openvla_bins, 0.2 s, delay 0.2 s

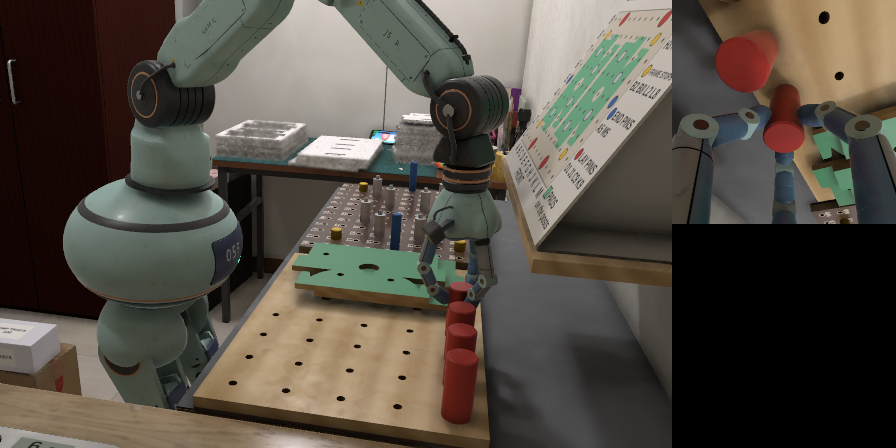R 169 95 821, 2 95 31, -42 -28 86, 27, tips 0 -21 145, 18 11 146, -19 11 146. Base. Camera 1311, 3 -95 -32

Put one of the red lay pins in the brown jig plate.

128 123 126 128 128 128 22 128 128 128 128 128 128 128 128 128 128 128 128
